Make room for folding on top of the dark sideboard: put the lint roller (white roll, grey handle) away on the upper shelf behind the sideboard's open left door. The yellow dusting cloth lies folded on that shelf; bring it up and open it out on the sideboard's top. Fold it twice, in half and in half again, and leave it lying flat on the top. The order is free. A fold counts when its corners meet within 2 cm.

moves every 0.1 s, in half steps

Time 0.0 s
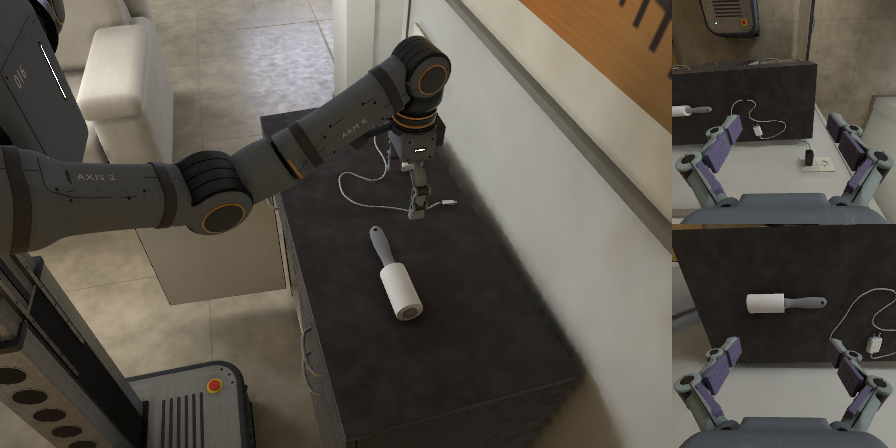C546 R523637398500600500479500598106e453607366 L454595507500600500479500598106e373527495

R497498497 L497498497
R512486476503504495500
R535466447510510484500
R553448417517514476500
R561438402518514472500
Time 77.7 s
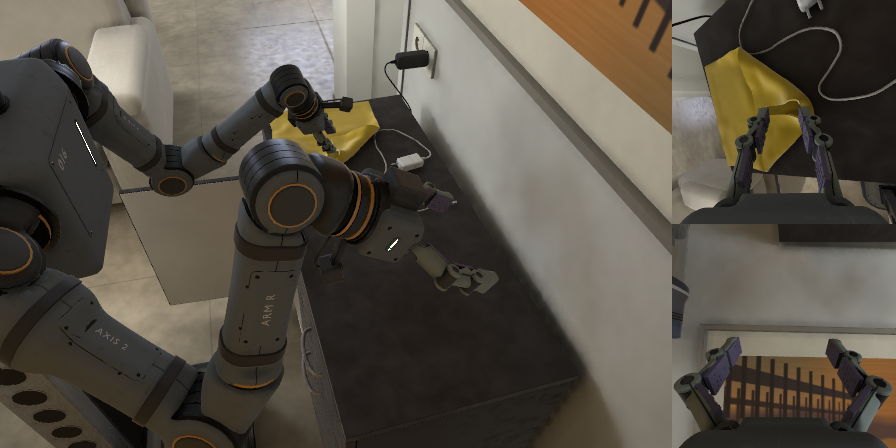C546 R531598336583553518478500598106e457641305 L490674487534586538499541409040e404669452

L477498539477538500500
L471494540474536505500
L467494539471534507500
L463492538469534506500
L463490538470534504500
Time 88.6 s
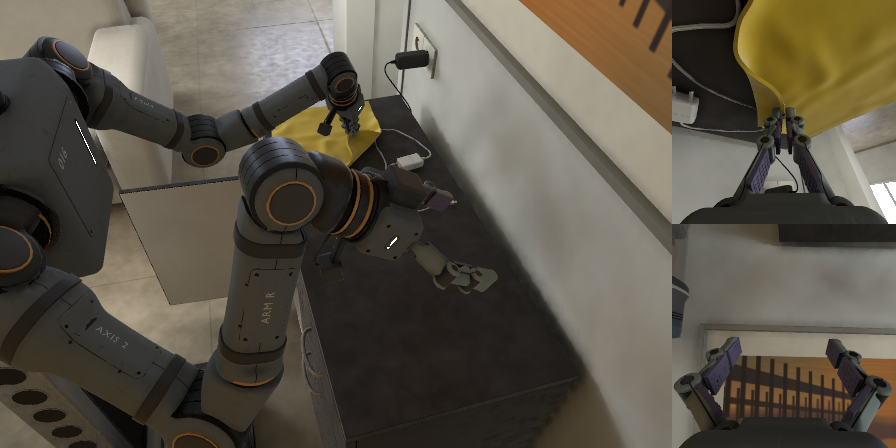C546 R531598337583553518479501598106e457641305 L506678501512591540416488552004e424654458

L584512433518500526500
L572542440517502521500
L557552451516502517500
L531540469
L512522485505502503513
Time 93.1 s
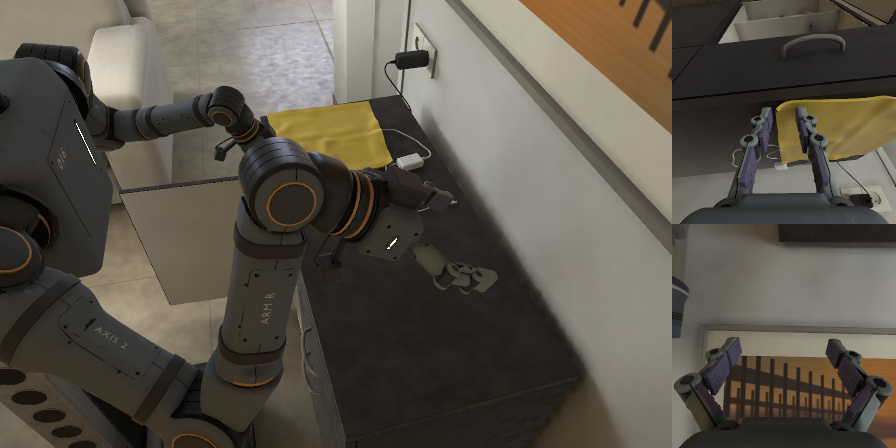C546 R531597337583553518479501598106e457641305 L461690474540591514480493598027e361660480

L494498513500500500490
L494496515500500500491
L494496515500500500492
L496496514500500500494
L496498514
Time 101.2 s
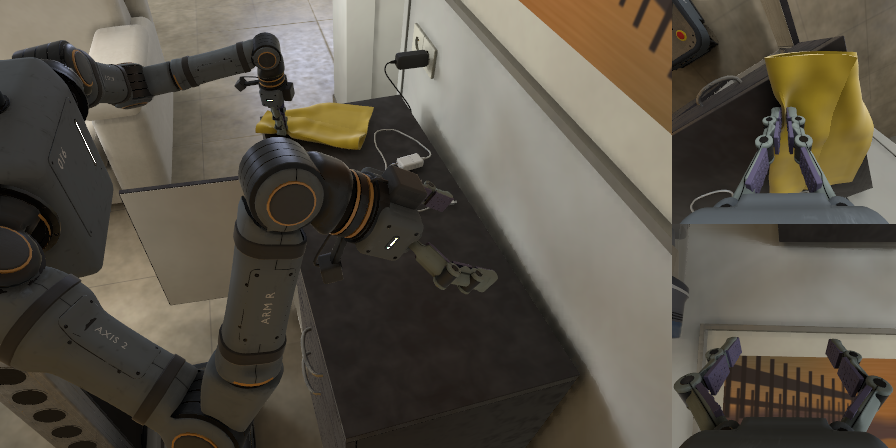C546 R531597337583553518479501598106e457641305 L458689519506599511521488597006e375644497

hold
hold
hold
hold
hold
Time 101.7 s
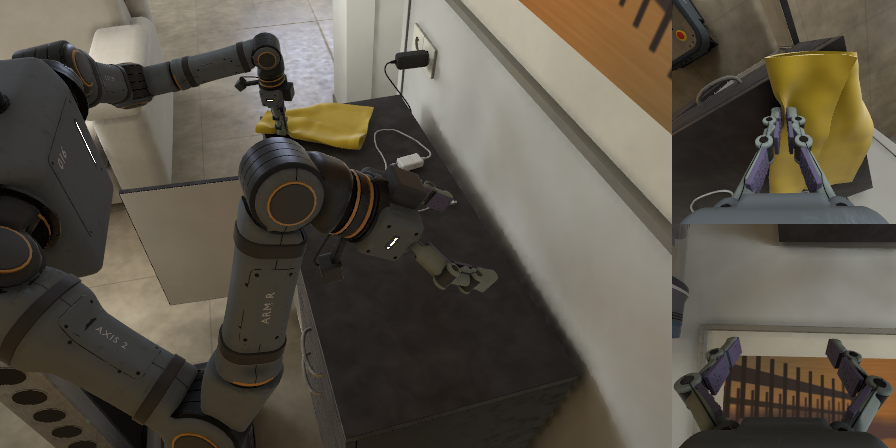C546 R531597337583553518479501598106e457641305 L458689519506599511521488597006e375644497

hold
hold
L507490481501488498500
L516484463501476498500
L525484447499468498500
L528488441499464498500
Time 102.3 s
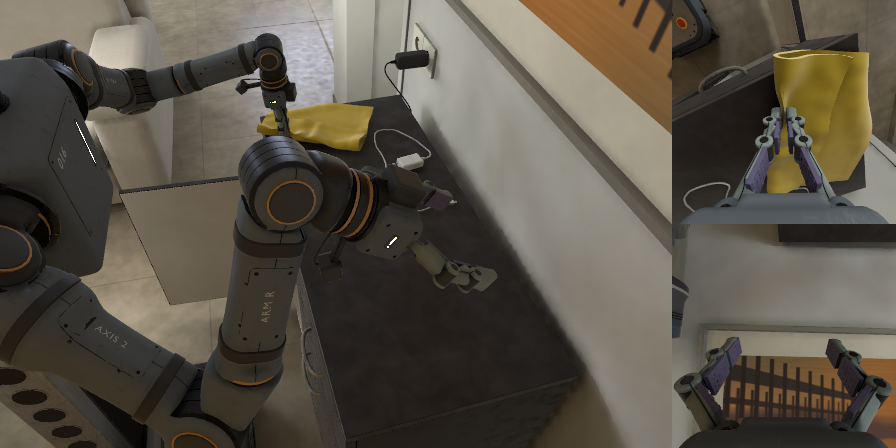C546 R531597337583553518479501598106e457641305 L460688515506599511513488598006e378648494

L529494439499464498500
L529496439497462495500
L526498441496464491500
L523498444497466489500
L515498460496476491500
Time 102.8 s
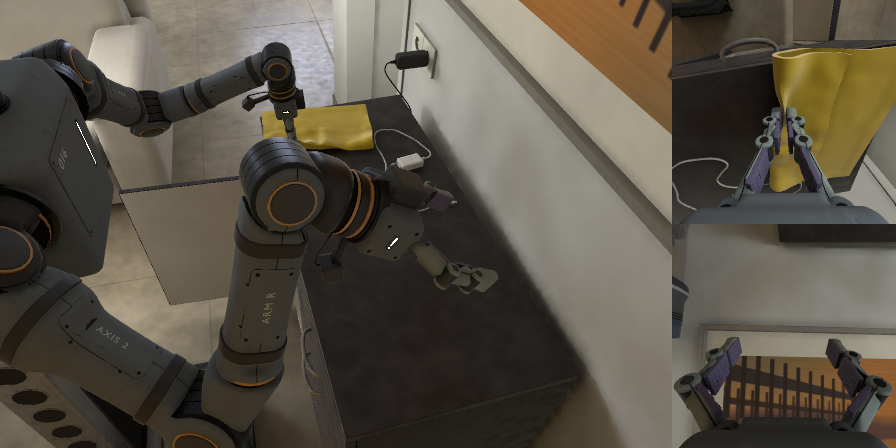C546 R531598337583553518479501598106e457641305 L466687502507599511484490598006e386656485

hold
hold
hold
L498498499
hold
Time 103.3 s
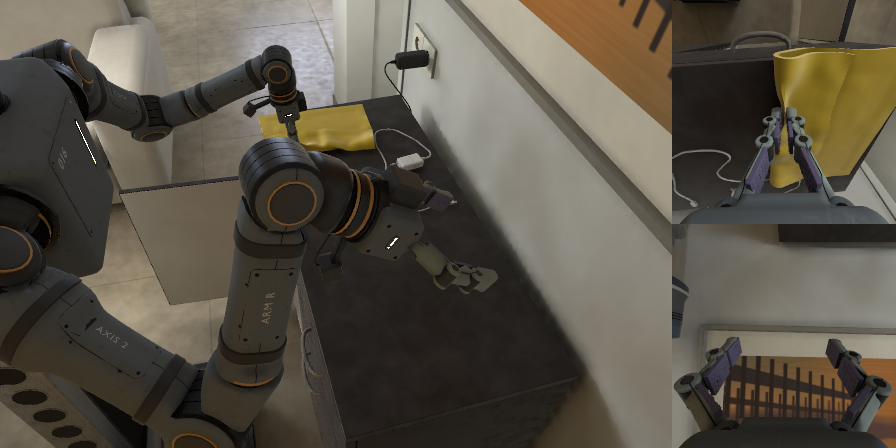C546 R531597337583553518479501598106e457641305 L468687499509599510478492597006e386658484

L503500497
L514504493
L517506492
L512504495
L503502497502500501516
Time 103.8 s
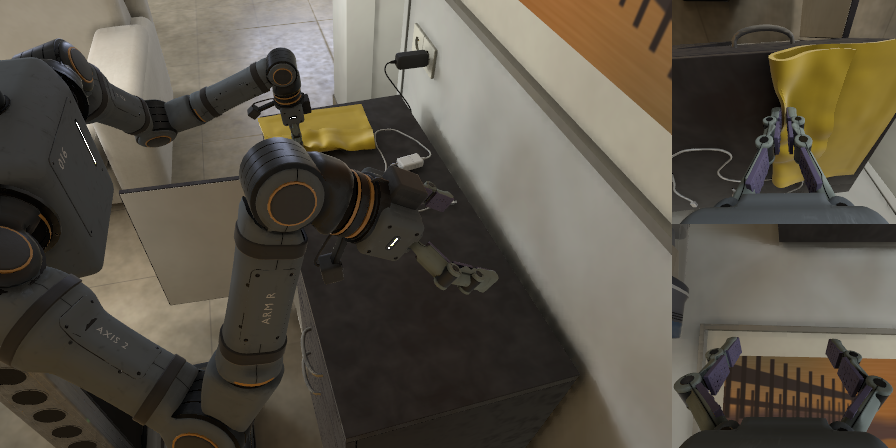C546 R531598337583553518479501598106e457641305 L470688498508599510478492597006e389659481

hold
L498500499
hold
hold
hold
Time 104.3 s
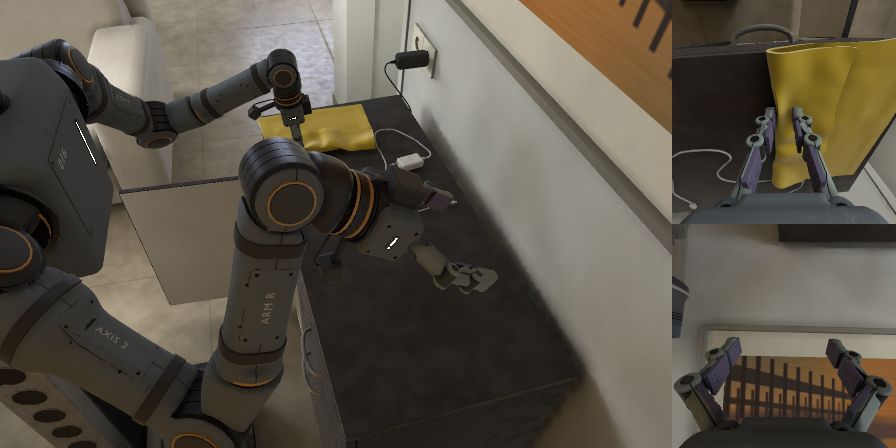C546 R531597337583553518479501598106e457641305 L470689498508599510478492597022e390660481

L498496499500500500522
L498494499
L496472499499500496500
L496438499498502491500
L502420509498502483500
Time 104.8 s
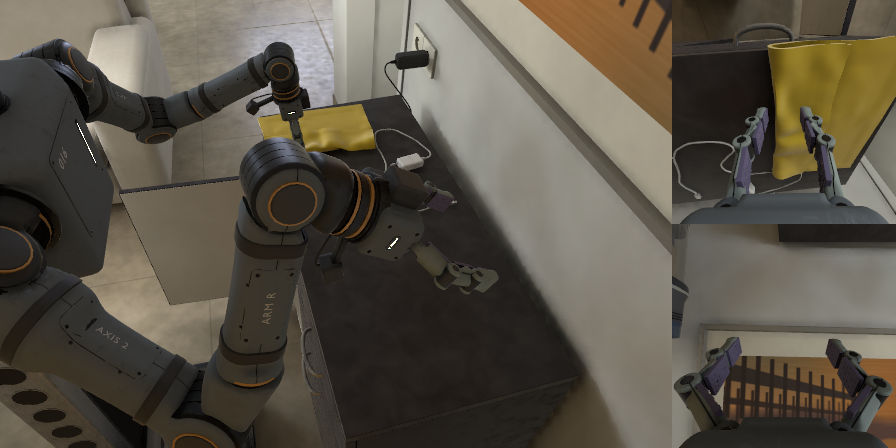C546 R531598337583553518479501598106e457641305 L470683498511599510478493597044e389658483

L516428525497506472500
L533450548496506468500
L552466570498508468500
L564474585498506468497
L570474593500506469500
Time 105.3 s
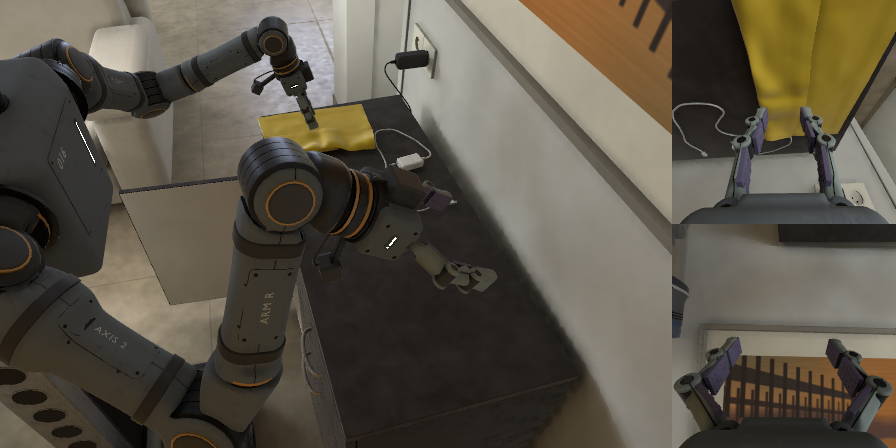C546 R531597337583553518479501598106e457641305 L480674510532594507482499598044e385648493

L558478578501506473500
L535484549503504482500
L513490520
hold
hold
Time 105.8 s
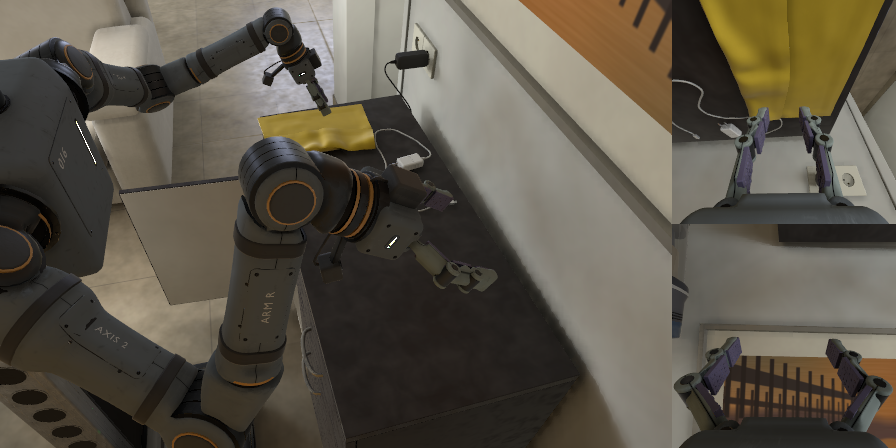C546 R531597337583553518479501598106e457641305 L486671519541591507484500599041e388645495

hold
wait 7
L499498498
hold
hold
L499534498502500501503
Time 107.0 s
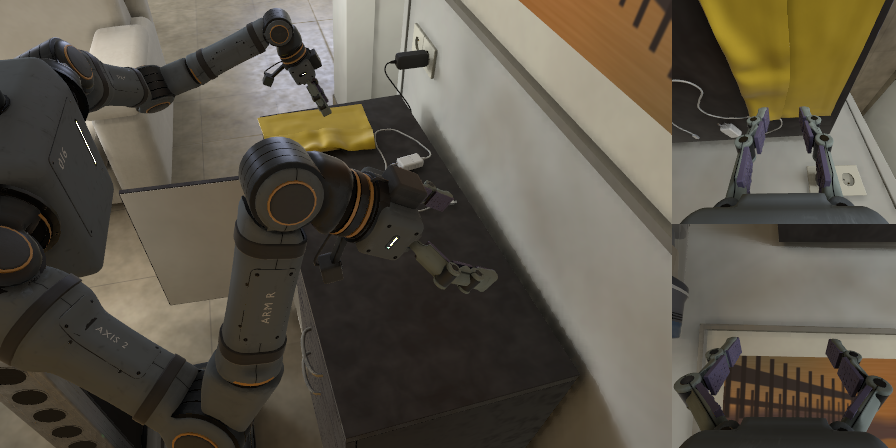C546 R531597337583553518479501598106e457641305 L486671519541591507484500599041e388645495

L499568498
L499590498502500501500
L499582498
L497558497
L497534497502500499486
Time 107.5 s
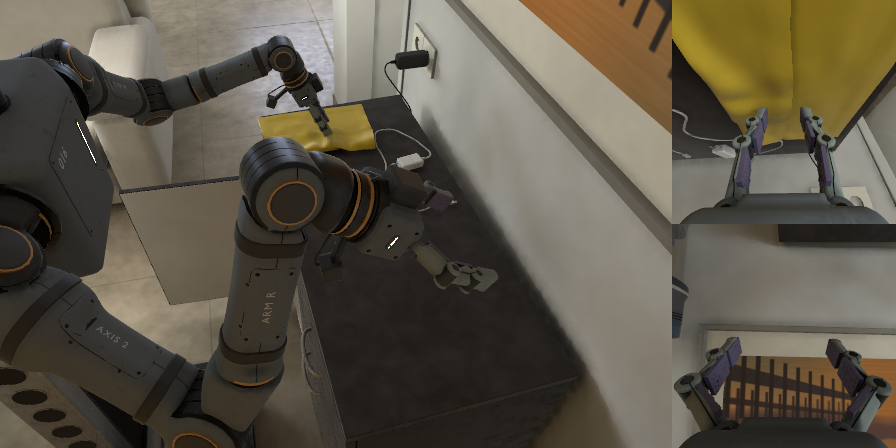C546 R531598337583553518479501598106e457641305 L486687518541591508484499599044e386651490

L497514495
L498506493500500500474
L499500489
L502498486500500500490
L502498484500500500491
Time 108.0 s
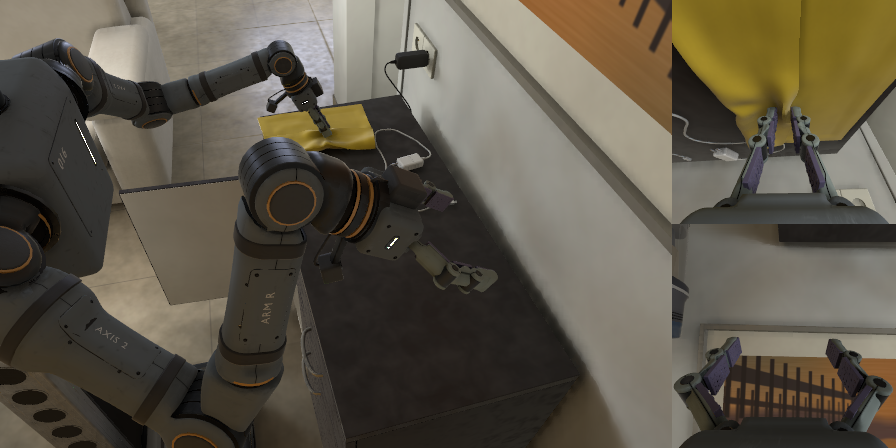C546 R531597337583553518479501598106e457641305 L487689517541591508484498599018e386652489

L500498484500500500491
L500498484500500500491
L500498485500500500491
L499498489500500500495
L500498494500500500495
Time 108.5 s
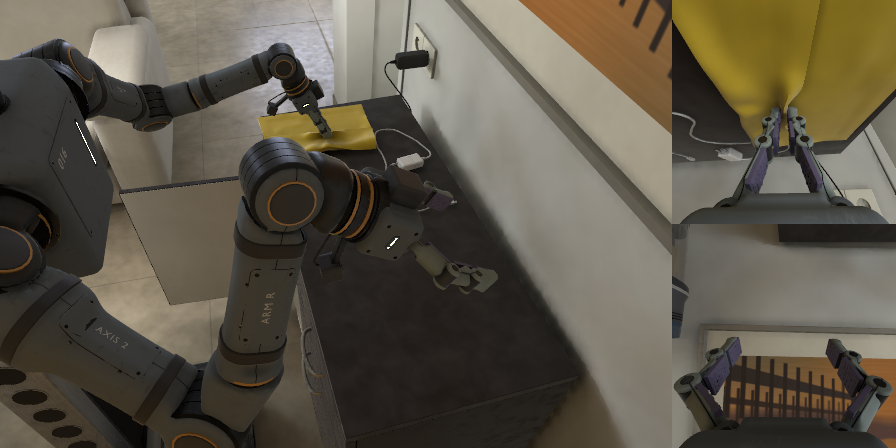C546 R531597337583553518479501598106e457641305 L487689514541591508484499599006e386653488

L499498496
hold
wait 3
L492478514500498500500
L487462534500496500500
L480454553
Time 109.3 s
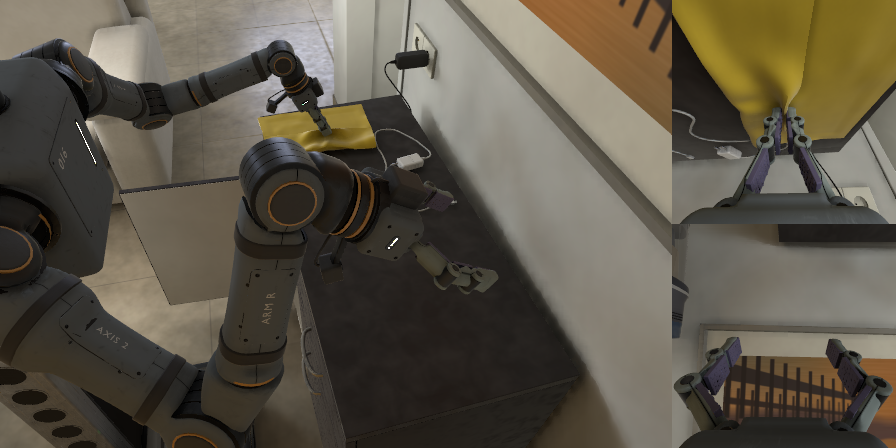C546 R531598337583553518479501598106e457641305 L486686516541591508483498599005e386652490

L477462562500496500500
L474478568
L473492569502496501500
L474506566
L478516558502496499500
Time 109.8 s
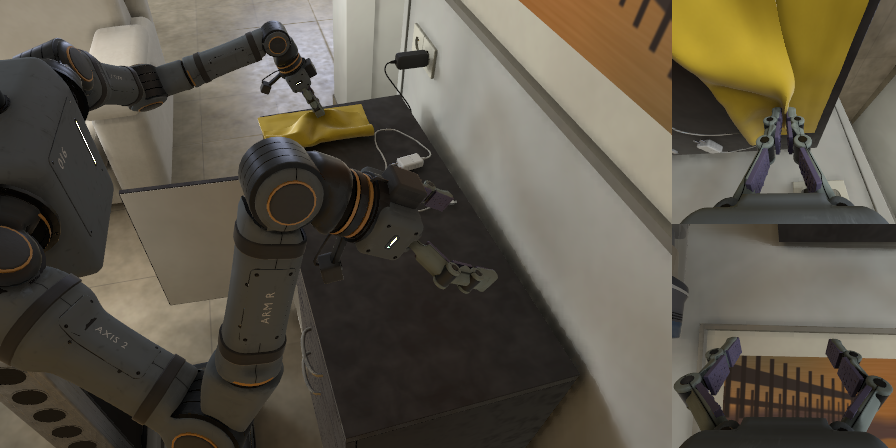C546 R531597337583553518479501598106e457641305 L482683530540591509481498598005e383644496

L481522547
L484522537
L488516522
hold
L496500501500500500500
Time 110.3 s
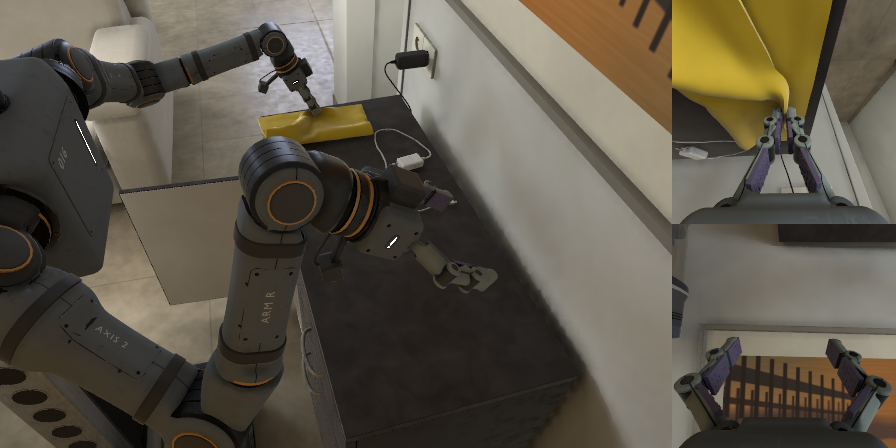C546 R531597337583553518479501598106e457641305 L479687538541591510480498598005e382643497

hold
hold
hold
L499500498
L499502498
L499504498
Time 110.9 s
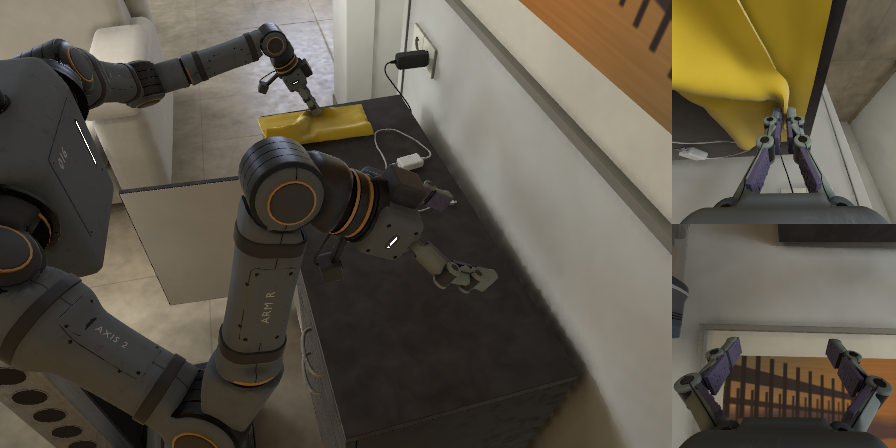C546 R531597337583553518479501598106e457641305 L479687538541591510480498598005e382643497

L499502498500500500517
hold
L499500498
hold
L498498499500500500523
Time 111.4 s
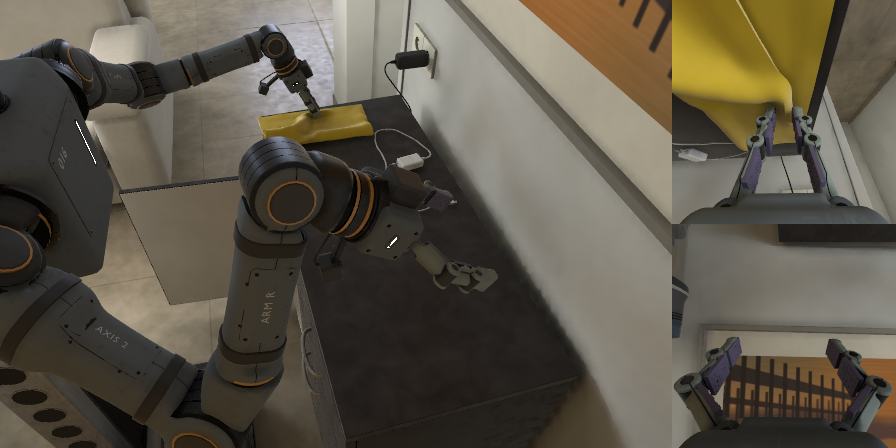C546 R531597337583553518479501598106e457641305 L479688537541591510480498598023e383644497

L496494499
L496486499
L497454497
L495424497
L477418486498498508500
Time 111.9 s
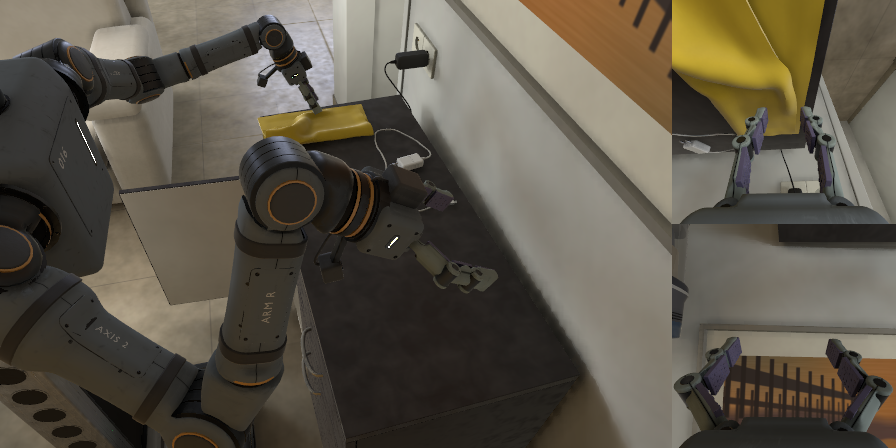C546 R531597337583553518479501598106e457641305 L479680537541591510480498598045e382641498

L455434474493494517500
L432460461491492527500
L417476453487490532497
L410488449486488536500
L407490446486486538500
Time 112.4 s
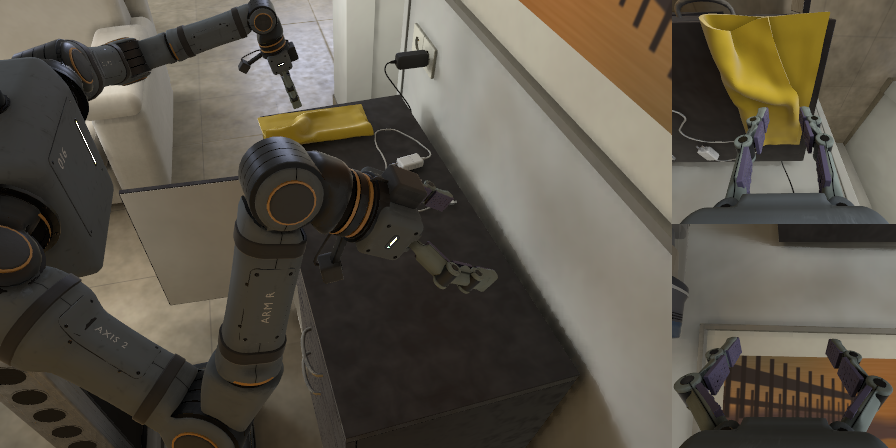C546 R531597337583553518479501598106e457641305 L464673529522597506474500596042e376633503

L407490446488486538500
L410490449488488536500
L433492464491492527500
hold
L484498491
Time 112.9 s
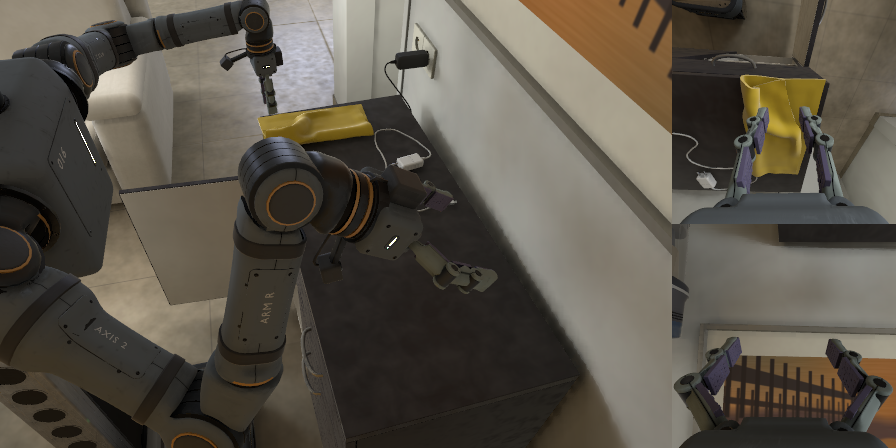C546 R531597337583553518479501598106e457641305 L451672522503600501467500594042e370624506

hold
hold
hold
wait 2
L494498498
hold
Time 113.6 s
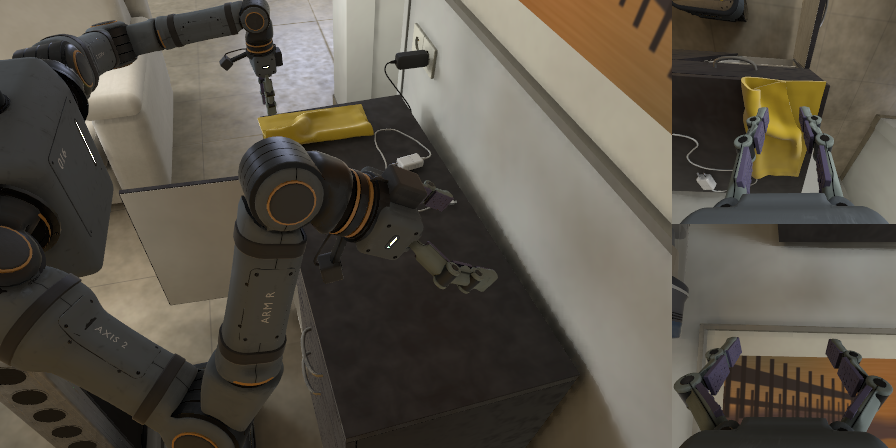C546 R531597337583553518479501598106e457641305 L451672521502600500467500594042e370624506

hold
hold
L493530494502486501497
L492562492504474499500
L492586492504474499500
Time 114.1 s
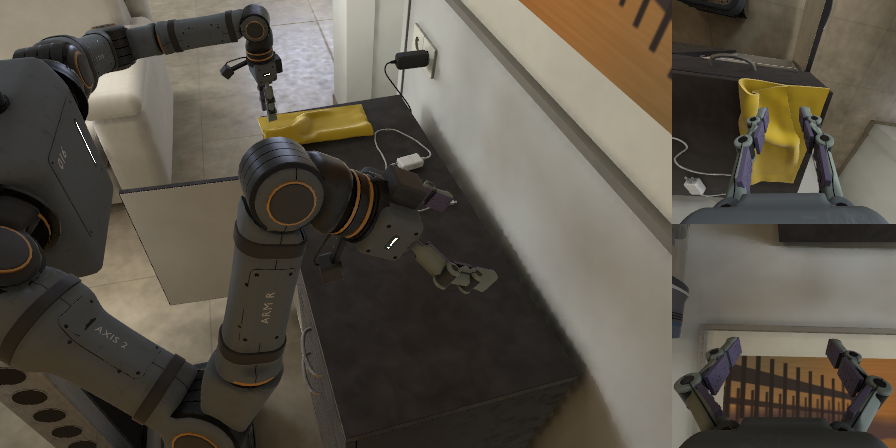C546 R531597337583553518479501598106e457641305 L450679521502600502459499591040e369626506

L493584494502484499500
L495562497502492499500
L497538497501496498488
L499516496
L500504492500500500483
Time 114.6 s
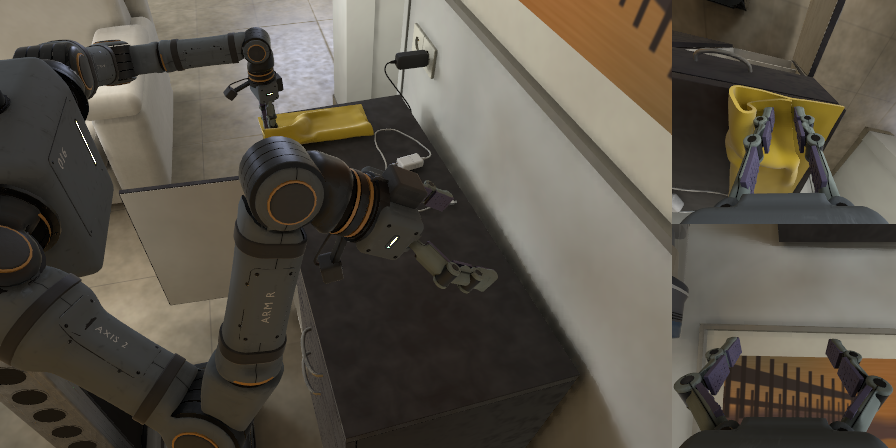C546 R531597337583553518479501598106e457641305 L450689520502600502454499589025e368633503

L501498490
L504498486502500501490
L504498486500500500492
L504498486500500500494
L504500486
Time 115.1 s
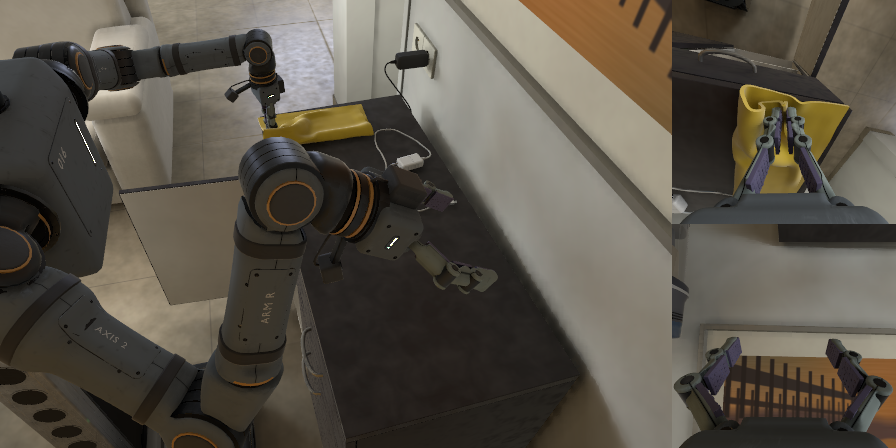C546 R531597337583553518479501598106e457641305 L451689518502600503454498589005e370636502

L503500488
L503500490
hold
hold
hold
L491482510500512500500
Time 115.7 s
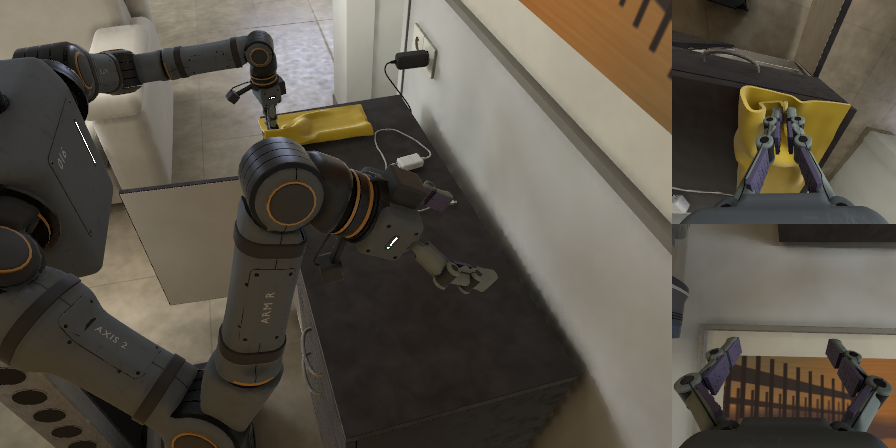C546 R531597337583553518479501598106e457641305 L452689517502600503454498589005e370638501

L485466525500522500500
L478460544502530501500
L473470553501530502500
L471488556499528502500
L472504552500524500500
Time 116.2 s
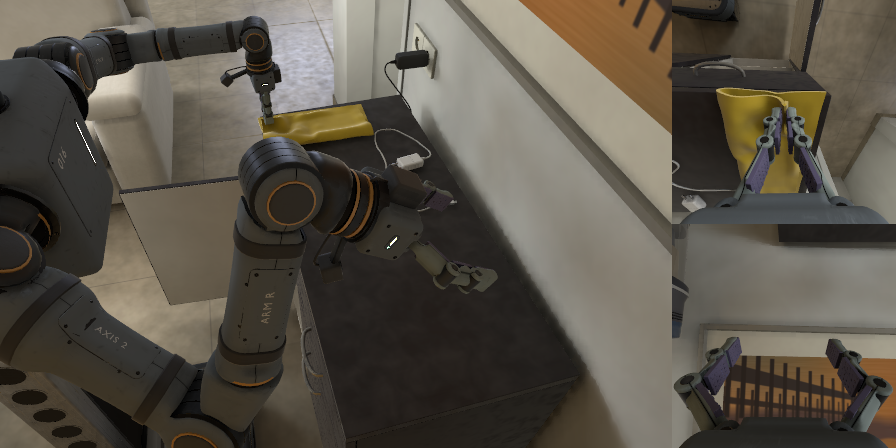C546 R531597337583553518479501598106e457641305 L448684525501600503471498596005e368627505

L476516545501516498500
L481520534501510498500
L487514519
L492506508
hold
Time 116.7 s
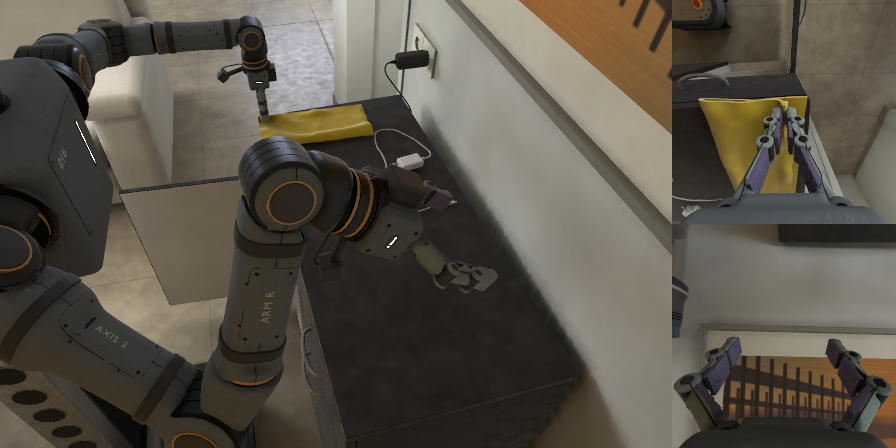C546 R531597337583553518479501598106e457641305 L445688532502600502479499598005e366623506

hold
hold
L496498499
L496500501
L496502501
L496502499500500500517
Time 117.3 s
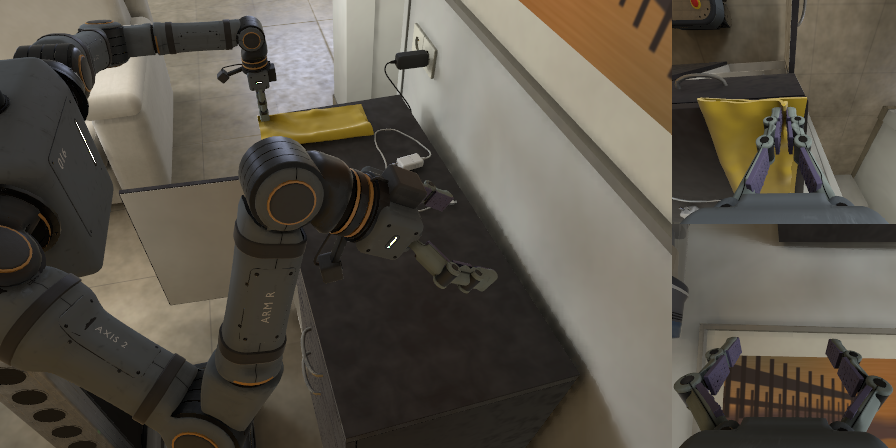C546 R531597337583553518479501598106e457641305 L445688533502600502479498598005e366623506

hold
hold
hold
hold
hold
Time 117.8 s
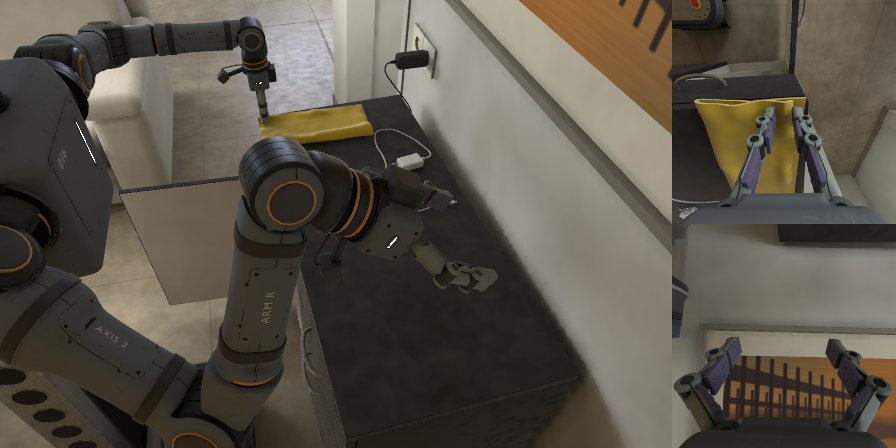C546 R531597337583553518479501598106e457641305 L445689533502600502479498598022e366624506

L497498497500500500522
L497496497
L497488497
L499458498
L499424498499500502500
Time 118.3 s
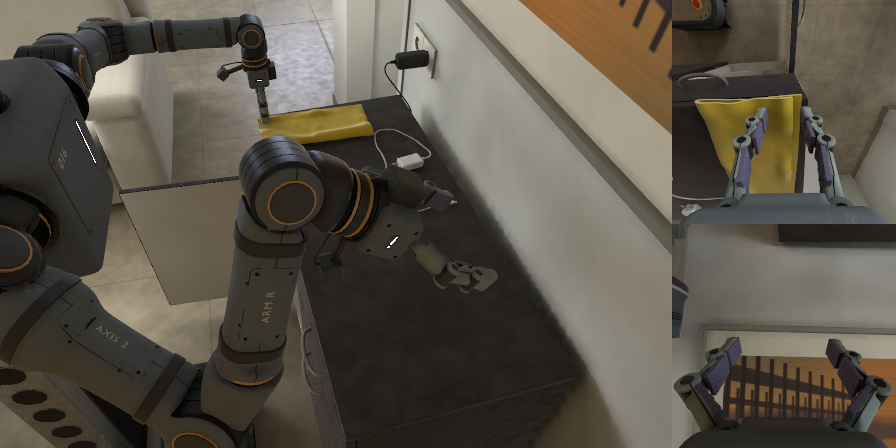C546 R531597337583553518479501598106e457641305 L445685533502600502479498598044e366622506

L497400497499500504500
L497398497498500508500
L495426497
hold
L494488498
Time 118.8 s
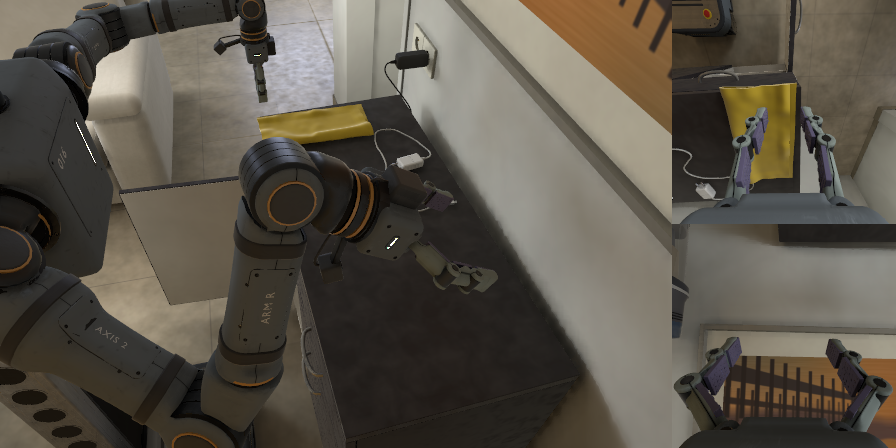C546 R531598337583553518479501598106e457641305 L445670533499600501479498598044e368616508

hold
hold
hold
L503510488507528506500
L511522480514556510500
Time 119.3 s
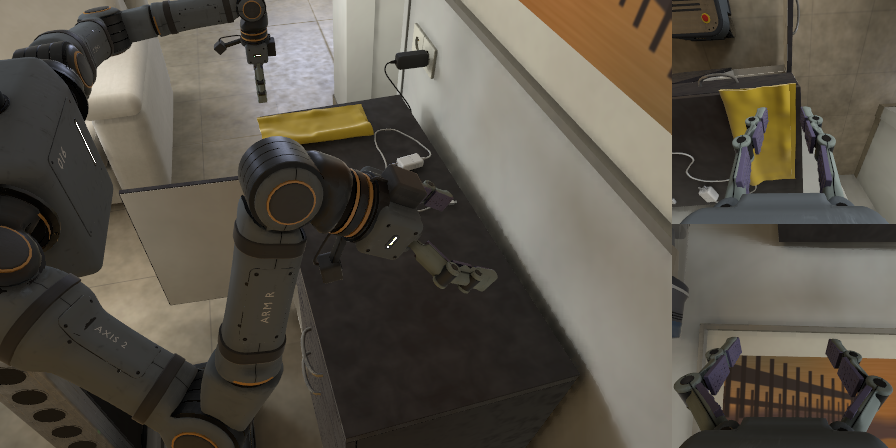C546 R531597337583553518479501598106e457641305 L445671533497600503487497599044e368617508

L514528473521578514500
L507526473525584515500
L499520471526584517500
L492518469524584517500
L490514466524584519500
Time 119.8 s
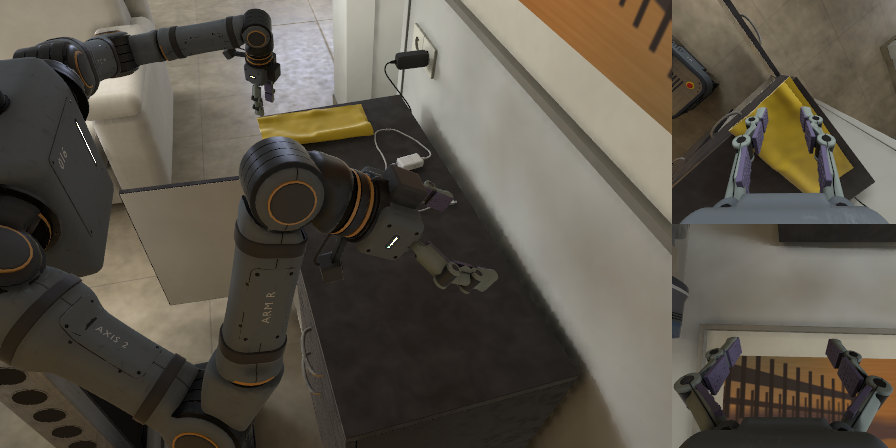C546 R531597337583553518479501598106e457641305 L447676528494597522541483590044e370629505

L491514464522584520500
L491510464521584522500
L492506467522582525500
L492502469522582525500
L491500473521578522500
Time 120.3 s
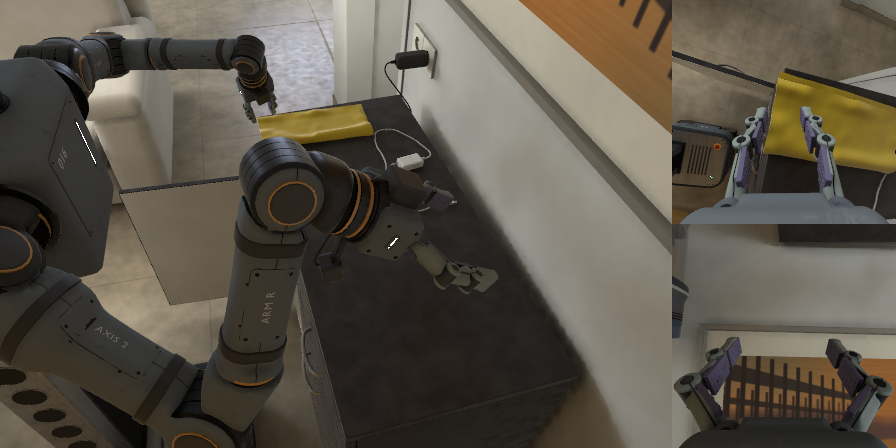C546 R531598337583553518479501598106e457641305 L446679520499590543590483539044e366629504

L493498481514556516500
hold
L497498495
hold
hold
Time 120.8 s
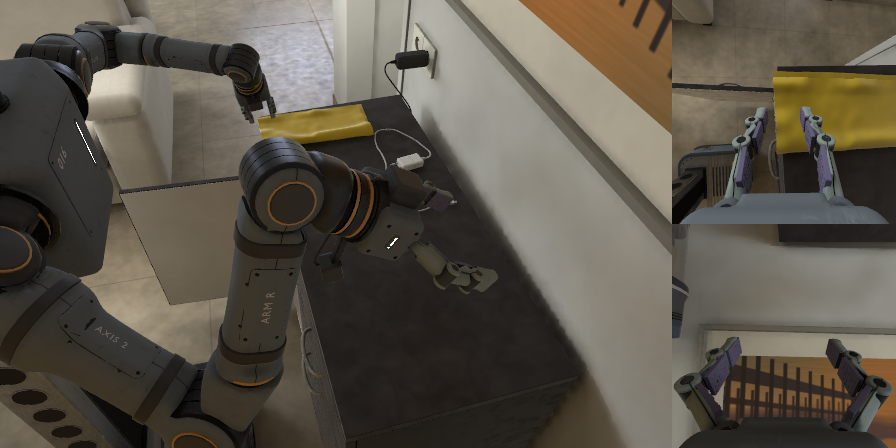C546 R531598337583553518479501598106e457641305 L445679518502588547597487521044e364624506

hold
hold
hold
L496496501
hold
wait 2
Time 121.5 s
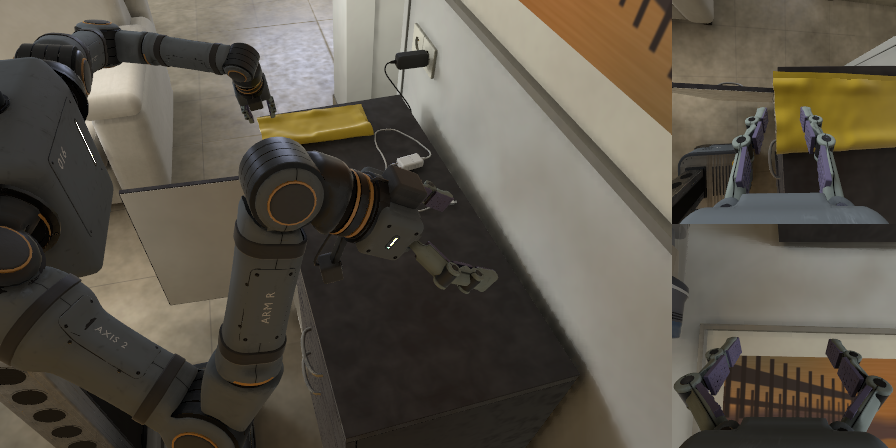C546 R531597337583553518479501598106e457641305 L445679519502588547597487521044e364623506

L495520503
L495540505
L493554504
L494550500
L496536499
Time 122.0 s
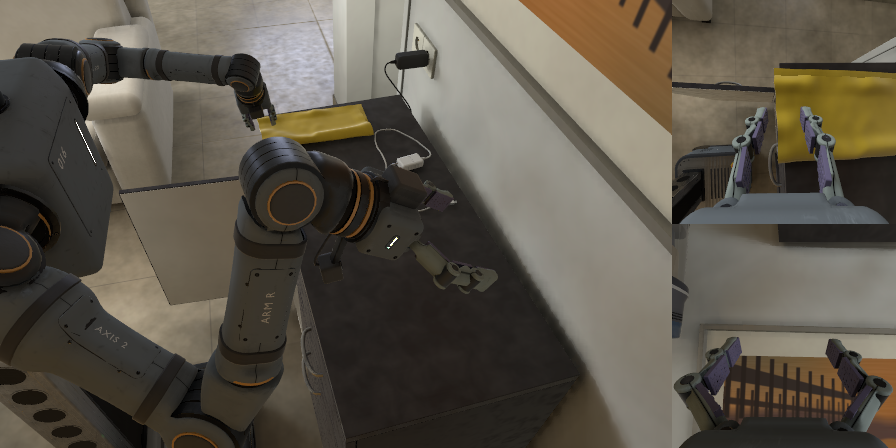C546 R531597337583553518479501598106e457641305 L445686520502589546597487521044e363633502

L499524498502500501485
L500510500
L502504501500500500474
L508498502501500498500
L510496501501500498478
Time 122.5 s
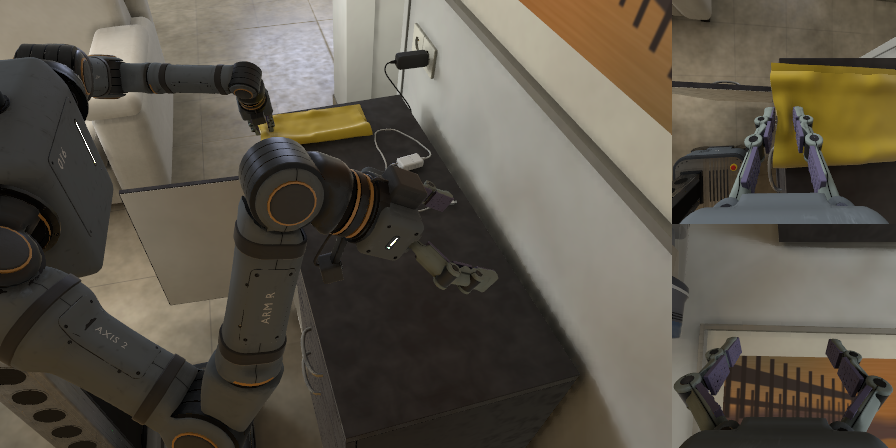C546 R531597337583553518479501598106e457641305 L446690520502588547597487521019e363640498

L512496501
L512496501500500500493
L514496504500500500494
L512498503500500500495
L508498502500500500495
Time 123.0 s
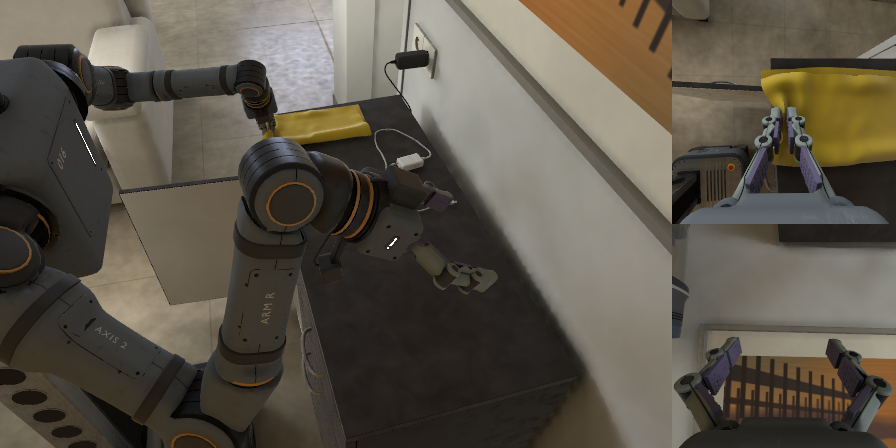C546 R531597337583553518479501598106e457641305 L449689520502588547597486521006e366645495

hold
L500500500
hold
hold
hold
